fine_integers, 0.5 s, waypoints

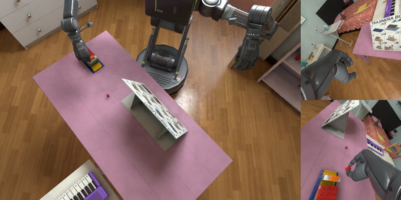R 480 -363 157, 0 0 -100, 71 70 0, 3, tips 15 33 124, 16 60 125, 7 44 65, -10 41 59, -22 41 53. L 390 428 408, 0 -1 -100, -97 -25 0, 26, tips 15 -26 124, 21 -67 126, 4 -67 125, -12 -68 122, -28 -70 109. Base. Camera 1014 186 1223, -35 -9 -93, -32 95 3
48050,-36336,15654,-12165,-28930,59,342,1524,3344,12407,1569,5975,12528,676,4397,6547,-1003,4103,5879,-2172,4070,5311,39043,42804,40814,24794,-19220,41,2588,1507,-2627,12437,2095,-6700,12561,412,-6730,12493,-1242,-6832,12160,-2760,-7017,10913,0,0,0

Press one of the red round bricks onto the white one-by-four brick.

46018,-39234,14313,-8203,-30302,-63,0,1616,4062,12217,1670,5275,12326,667,4393,6530,-1009,4117,5869,-2142,4073,5297,39035,42784,40824,24793,-19220,37,2590,1514,-2637,12436,2093,-6709,12564,413,-6683,12541,-1246,-6900,12167,-2753,-7003,10911,4,14,1
